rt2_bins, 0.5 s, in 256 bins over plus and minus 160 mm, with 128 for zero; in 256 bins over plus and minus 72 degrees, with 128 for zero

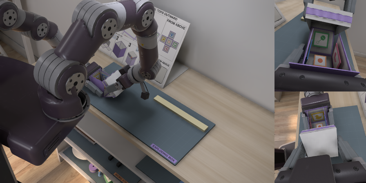R 446 -116 889, 11 70 -70, 99 -15 0, 83. L 456 -58 829, -15 -93 -34, -99 15 1, 77. Base. Camera -425 -655 1816, 64 33 -69, 47 -88 1

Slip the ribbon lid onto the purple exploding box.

0 133 162 140 90 134 128 56 128 128 128 128 128 128 73 128 128 128
